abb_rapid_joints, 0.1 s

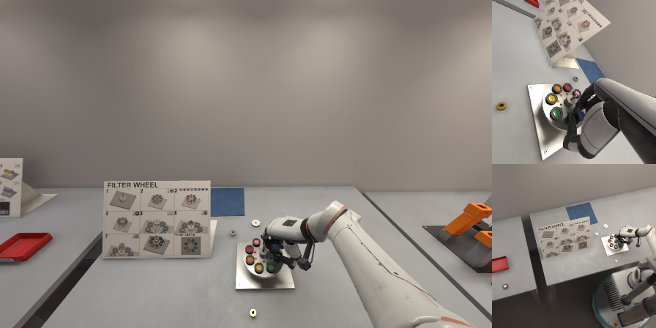R joints 16 -28 142 23 61 -95, 393 30 64, 0 0 -100, 75 66 0, 13, tips 24 42 155, 25 89 156, 9 64 89, -15 61 80, -31 59 72. Torso joints 384. Base. Camera 31 154 629, 88 -2 -47, -3 -100 0
MoveAbsJ [16.4,-28.5,142.0,23.5,60.9,-95.2], vmax, fine, tool0;
g_MoveTo 12.8;
Set_thumb [24.4,42.1,154.6];
Set_index [24.8,88.7,156.5];
Set_middle [9.3,63.6,88.5];
Set_ring [-14.6,60.8,79.5];
Set_little [-31.2,59.3,72.4];
Set_torso [383.9];
Set_base [0.0,0.0,0.0];

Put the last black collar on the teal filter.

MoveAbsJ [16.5,-28.5,142.3,23.7,60.6,-95.5], vmax, fine, tool0;
g_MoveTo 0.0;
Set_thumb [24.6,46.9,152.6];
Set_index [25.4,85.2,155.4];
Set_middle [9.3,63.6,88.4];
Set_ring [-14.9,61.3,79.2];
Set_little [-30.5,59.2,72.4];
Set_base [0.1,0.1,0.0];
